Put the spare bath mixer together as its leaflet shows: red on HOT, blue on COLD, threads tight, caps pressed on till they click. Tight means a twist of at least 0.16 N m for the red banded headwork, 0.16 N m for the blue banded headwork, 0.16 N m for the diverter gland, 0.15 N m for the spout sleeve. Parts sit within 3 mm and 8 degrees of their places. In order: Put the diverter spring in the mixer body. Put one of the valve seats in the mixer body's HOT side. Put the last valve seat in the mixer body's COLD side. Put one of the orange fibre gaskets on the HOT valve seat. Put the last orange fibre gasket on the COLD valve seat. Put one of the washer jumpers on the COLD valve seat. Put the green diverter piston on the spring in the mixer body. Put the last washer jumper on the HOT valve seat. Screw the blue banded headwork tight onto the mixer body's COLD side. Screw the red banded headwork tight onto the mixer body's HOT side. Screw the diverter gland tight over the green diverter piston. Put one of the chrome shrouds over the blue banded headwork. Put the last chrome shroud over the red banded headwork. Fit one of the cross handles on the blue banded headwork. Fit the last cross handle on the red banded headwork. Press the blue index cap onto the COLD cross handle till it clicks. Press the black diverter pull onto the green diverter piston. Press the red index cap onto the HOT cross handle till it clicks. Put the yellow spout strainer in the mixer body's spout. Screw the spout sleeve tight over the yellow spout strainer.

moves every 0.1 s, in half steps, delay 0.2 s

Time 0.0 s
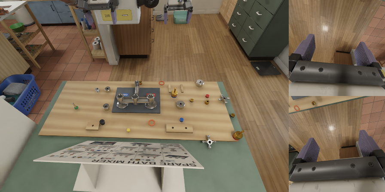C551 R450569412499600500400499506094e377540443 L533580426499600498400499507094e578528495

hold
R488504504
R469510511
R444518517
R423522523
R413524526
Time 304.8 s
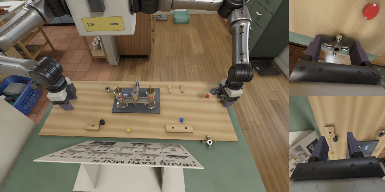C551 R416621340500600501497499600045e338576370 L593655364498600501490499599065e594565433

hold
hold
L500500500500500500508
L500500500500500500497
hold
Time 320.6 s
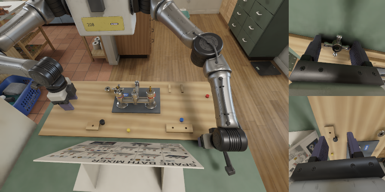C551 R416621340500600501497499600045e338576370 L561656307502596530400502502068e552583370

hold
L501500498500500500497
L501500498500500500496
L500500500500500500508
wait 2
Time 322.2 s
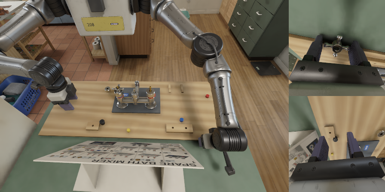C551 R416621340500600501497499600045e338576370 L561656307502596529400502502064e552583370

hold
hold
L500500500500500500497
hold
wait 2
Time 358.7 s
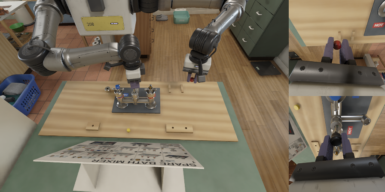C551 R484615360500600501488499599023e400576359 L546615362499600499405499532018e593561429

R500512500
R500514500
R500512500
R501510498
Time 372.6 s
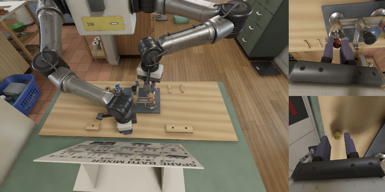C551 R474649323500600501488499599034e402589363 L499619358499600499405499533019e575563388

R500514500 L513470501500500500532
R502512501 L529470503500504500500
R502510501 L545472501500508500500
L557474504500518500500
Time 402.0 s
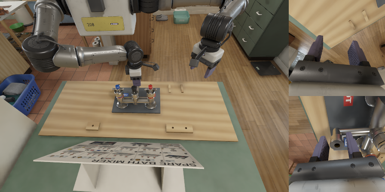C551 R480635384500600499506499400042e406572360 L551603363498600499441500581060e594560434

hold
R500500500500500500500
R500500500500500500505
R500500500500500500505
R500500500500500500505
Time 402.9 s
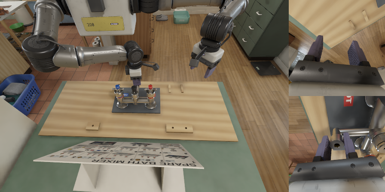C551 R480635384500600499507499400031e406572360 L551603362498600499441500581060e594560434

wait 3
R500502500500504500500
R500502500500522500500e497512501
R500502500500544500500
R500502500500570500500
R500502500500592500500
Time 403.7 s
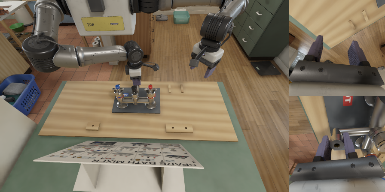C551 R480635384500600499500499400031e405572360 L551603362498600499441500581060e594560434

R500502500500602500500
R500502500500602500500
R500502500500602500500
R499502502500602500500
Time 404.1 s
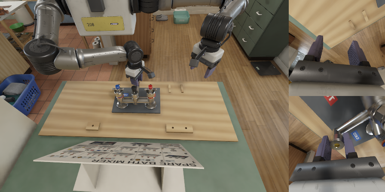C551 R480635385500600499441499419031e405576360 L551603362498600499441500581060e594560434

R501502503500604500500
R501502503500604500500e496530505
R501502503500602500500e495532507
R501502503501602498500
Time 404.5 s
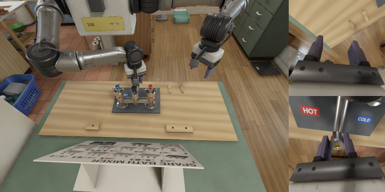C551 R481635385499600500402499483031e404580361 L551603362498600499441500581060e594560434

R503502503501602498500
R503502503501602498500
R504502502501602498500
R504502502500602500500
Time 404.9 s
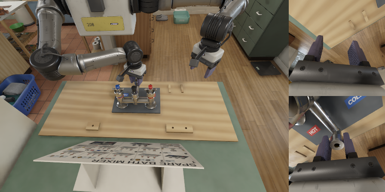C551 R482635385499600500417499556031e403586362 L551603362498600499441500581060e594560434

R504502502500602500500
R504502502501598498500e499538513
R504502500501582498500
R504502500501558498500
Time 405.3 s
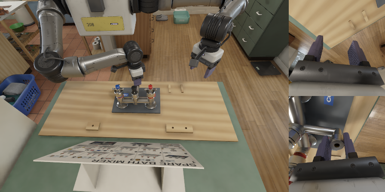C551 R483635384499600501479499598031e402591364 L551603362498600499441500581060e594560434

R504502500500532500500
hold
hold
R504502500499500497515
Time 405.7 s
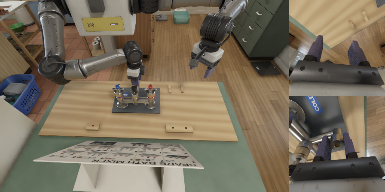C551 R483635383500600501524499597031e402596365 L551603363498600499441500581060e594560434

R504502500499500497511
hold
R504502500500498500500
hold
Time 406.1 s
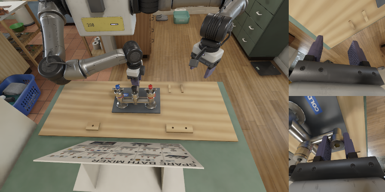C551 R483635383501600501525499597031e402596365 L551603362498600499441499581060e594560434

hold
hold
R498498499
R500498500500496500500
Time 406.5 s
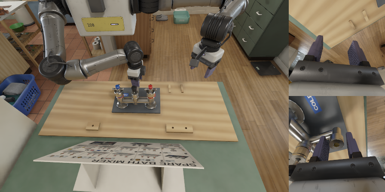C551 R484635383501600501525499597042e402596365 L551603363498600499441500581060e594560434

R500498500500478500500
R500498500500456500500
R500500500500430500500
R500500500500408500500
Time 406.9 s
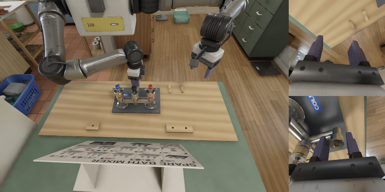C551 R483635383501600501518499598042e402596365 L551603363498600499441500581060e594560434

R500500500500400500500
R500500500500398500500
R500498500500398500500e502476494
R500498500500398500500e502478494
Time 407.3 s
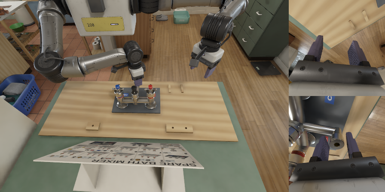C551 R483635384500600501457499590042e403589363 L551603362498600499441500581060e594560434

R500500500500398500500e502476494
R500502500500398500500e502476494
R500500500500398500500e504476495
R500500500500398500500e504478495
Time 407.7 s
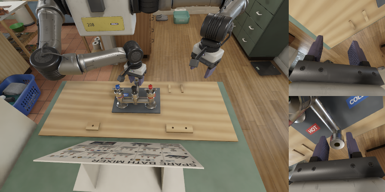C551 R482635386499600500406499535042e403584362 L551603362498600499441500581060e594560434

R500498500500398500500
R500498500500398500500
R500500500500398500500
R500500500500398500500
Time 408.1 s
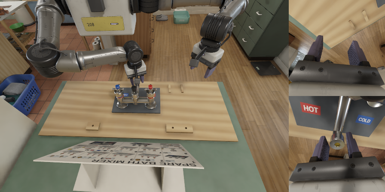C551 R481635386500600500408499460042e404579360 L551603363498600499441500581060e594560434

R500498500500398500500
R500500500499402502500
R500500500500420500500
R500500500500442500500
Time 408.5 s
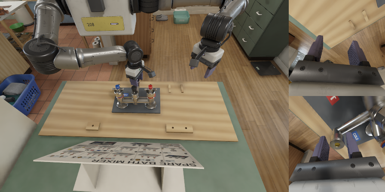C551 R480635385500600499462499407042e405574360 L551603363498600499441500581060e594560434

R500500500500468500500
R500500500
hold
hold
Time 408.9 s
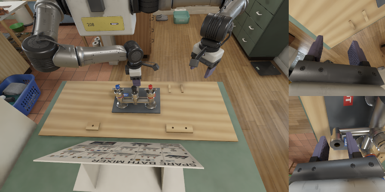C551 R480635384500600499506499400042e406572360 L551603362498600499441500581060e594560434

R500500500500500500495
hold
hold
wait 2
R500500500500500500495
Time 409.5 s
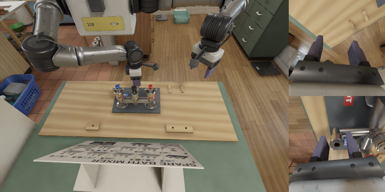C551 R480635384500600499507499400038e405572360 L551603362498600499441500581060e594560434

hold
R500500500500500500495
hold
R500500500500500500495
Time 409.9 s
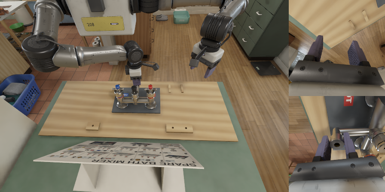C551 R480635384500600499507499400031e405572360 L551603362498600499441500581060e594560434

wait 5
R500502500500504500500
R500502500500522500500
R500502500500544500500
R500502500500570500500e497522503
R500502500500592500500e495524502
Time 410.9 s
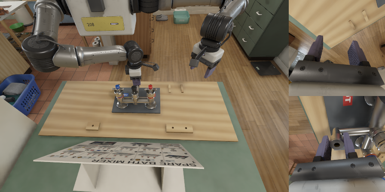C551 R480635384500600499500499400031e405572360 L551603362498600499441500581060e594560434

R500502500500602500500e497522503
R500502500500602500500
R500502500500602500500
R501502503500602500500
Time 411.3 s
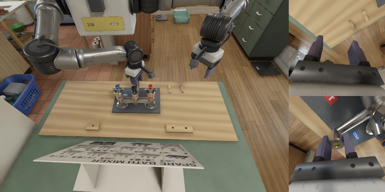C551 R480635385499600499441499419031e405576360 L551603363498600499441499581060e594560434

R501502503500604500500
R501502503500602500500
R501502503501602498500
R504502502501602498500
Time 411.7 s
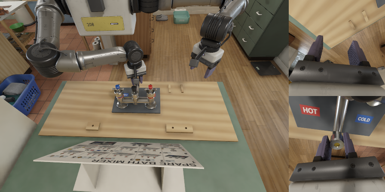C551 R481635385499600500402499482031e404580361 L551603362498600499441500581060e594559434

R503502503500604500500
R504502502500604500500e496536509
R504502502501602498500
R504502502501602498500
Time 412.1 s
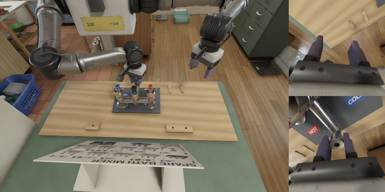C551 R483635385499600500417499556031e403585362 L551603362498600499441500581060e594559434

R504502502501602498500
R502502501500600500500
R502502501500582500500
R502502501500558500505
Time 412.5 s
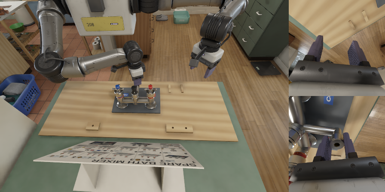C551 R483635384500600501479499598031e402592364 L551603362498600499441500581060e594560434

R502502501500530500500
R500502500500510500500
R500502500
R500502500501500498505
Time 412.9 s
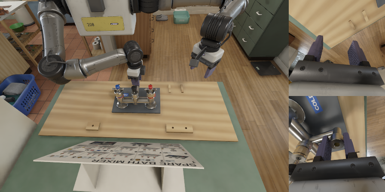C551 R483635383500600500524500597030e402595365 L551603362498600499441500581060e594560434

hold
hold
R500502500500500500514
R500502500500500500512
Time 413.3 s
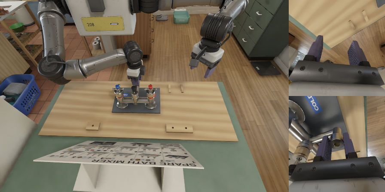C551 R483635383501600500525499597030e402596365 L551603362498600499441500581060e594560434

hold
hold
hold
hold
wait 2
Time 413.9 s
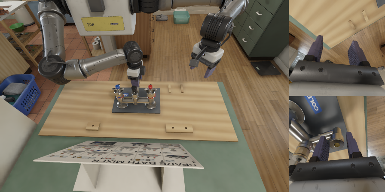C551 R483635383501600501525499597042e402596365 L551603363498600499441500581060e594560434

R499498502500488500500
R499498502500468500500
R500500500500442500500
R501500498500418500500
R503500499500404500500e504476491
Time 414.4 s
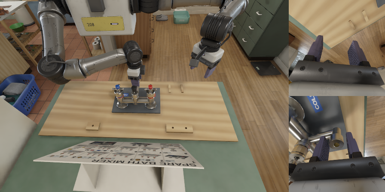C551 R483635383501600501514499599042e402595365 L551603363498600499441500581060e594560434

R500500500499398502500e503476493
R499500502500398500500
R500498500500398500500
R500500500500396500500
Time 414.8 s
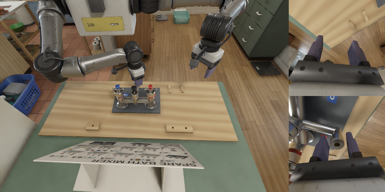C551 R483635385500600501449499586042e403589363 L551603363498600499441500581060e594560434

R500500500500398500500
R500500500500398500500
R500498500500398500500
R500498500500398500500
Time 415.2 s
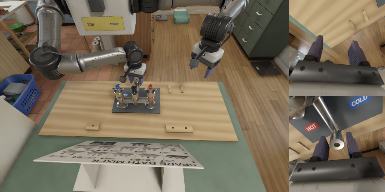C551 R482635386500600500403499526042e403583361 L551603362498600499441500581060e594559434

R500500500500398500500e503484497
R500500500500398500500e503486497
R500500500500398500500e505484498
R501500498500398500500
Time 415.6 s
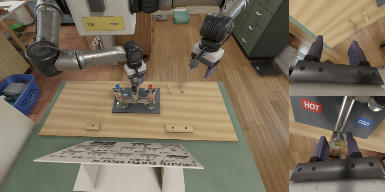C551 R481635386500600500413499451042e404578360 L551603362498600499441500581060e594560434

R501500498500398500500
R500500500500410500500
R500500500500430500500
R499500502500456500500
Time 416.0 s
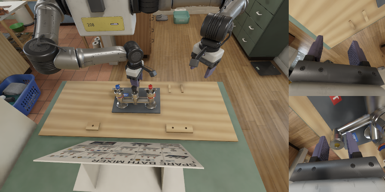C551 R480635384500600500471499404042e405574360 L551603362498600499441500581060e594560434

R500500500500480500500
R500500500
hold
hold
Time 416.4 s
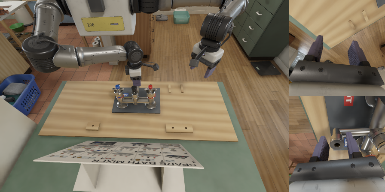C551 R480635384500600499507499400042e405572360 L551603363498600499441500581060e594560434

R500500500500500500494
hold
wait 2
R500500500500500500494
hold
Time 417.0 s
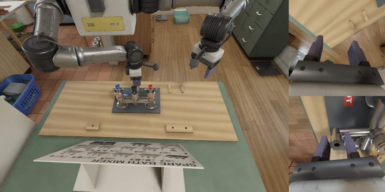C551 R480635384500600499507499400036e405572360 L551603363498600499441500581060e594560434

R500500500500500500494
hold
R500500500500500500494
hold
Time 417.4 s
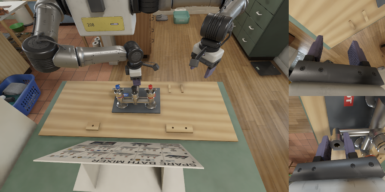C551 R480635384500600499507499400031e405572360 L551603363498600499441500581060e594560434

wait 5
R500502500500504500500
R500502500500522500500
R499502502500544500500
R500502500500572500500
R500502500500592500500
R500502500500600500500
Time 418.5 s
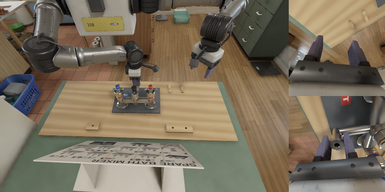C551 R480635384500600499490499400031e405573360 L551603362498600499441500581060e594560434

R500502500500602500500e497526503
R500500500500604500500e496528505
R501500503500604500500
R501500503500602500500
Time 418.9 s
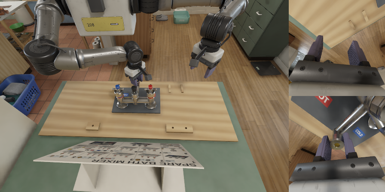C551 R480635385500600500427499431031e404576360 L551603362498600499441500581060e594560434

R501500503500602500500
R501502503502602501500
R501502503502602501500
R501502503500604500500
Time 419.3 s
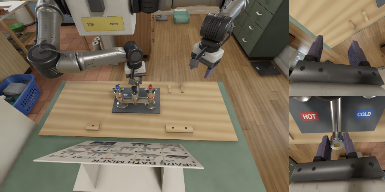C551 R482635385499600500400499501031e403581361 L551603362498600499441500581060e594560434

R503502503500604500500
R503502503501602498500e498534510
R504502502501602498500e497536512
R504502502500602500500e497534512
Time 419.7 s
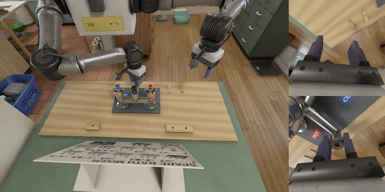C551 R483635385499600501429499571031e403586362 L551603362498600499441500581060e594560434

R504502502500600500500e500532511
R504500502501582498500e499528508
R504500502501558498500e499520508
R504500502500532500500
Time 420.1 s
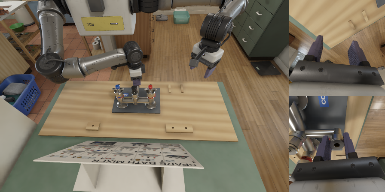C551 R483635384500600501497499600031e402593364 L551603362498600499441499581060e594560434

hold
hold
hold
R504500502500500500515
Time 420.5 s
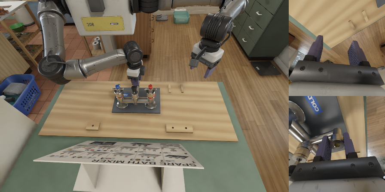C551 R483635383500600501525499597031e402596365 L551603362498600499441500581060e594559434

R504500502500500500511
hold
hold
hold
hold
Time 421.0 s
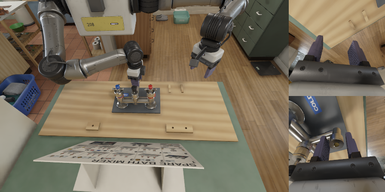C551 R484635383500600501525499597042e402596365 L551603363498600499441500581060e594560434

hold
hold
R500500500500488500500
R498498499500468500500
R501498498501442498500
